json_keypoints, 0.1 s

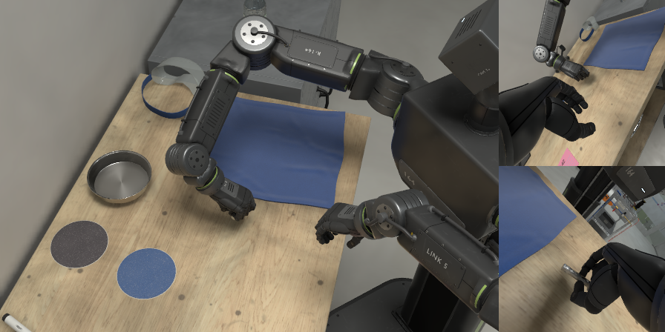R 427 -249 42, 0 0 -100, -77 64 0, 1, tips 15 29 90, 16 47 91, 5 37 55, -8 35 49, -18 34 44. L 340 -1 201, 0 0 -100, -34 94 0, 24, tips 13 -21 104, 18 -58 105, 3 -58 105, -10 -58 102, -23 -60 92. Camera 817 493 1175, -32 -57 -76, -87 49 0
{"right": {"points": [427.2, -249.3, 162.1, 435.0, -255.9, 42.1, 418.8, -242.6, 42.2], "thumb": [14.9, 28.6, 90.3], "index": [16.2, 46.8, 91.3], "middle": [5.1, 37.5, 54.5], "ring": [-8.3, 34.5, 48.6], "little": [-18.1, 33.9, 44.4]}, "left": {"points": [339.9, -0.3, 320.9, 332.3, 20.0, 200.8, 347.4, -21.3, 201.0], "thumb": [12.6, -21.2, 104.3], "index": [17.6, -57.6, 105.1], "middle": [3.4, -57.9, 105.3], "ring": [-10.4, -58.4, 102.2], "little": [-23.1, -59.7, 92.0]}}

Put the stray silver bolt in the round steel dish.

{"right": {"points": [449.7, -279.0, 170.4, 455.8, -286.9, 50.4, 442.9, -270.8, 50.4], "thumb": [15.5, 32.0, 89.0], "index": [16.6, 43.6, 89.8], "middle": [5.2, 37.0, 54.8], "ring": [-8.4, 34.2, 49.2], "little": [-17.8, 33.9, 44.4]}, "left": {"points": [339.8, 0.1, 320.7, 332.3, 20.2, 200.7, 347.2, -20.6, 200.8], "thumb": [12.7, -21.4, 104.7], "index": [17.6, -57.0, 105.5], "middle": [3.4, -57.2, 104.8], "ring": [-10.5, -58.6, 102.3], "little": [-23.1, -59.6, 92.0]}}
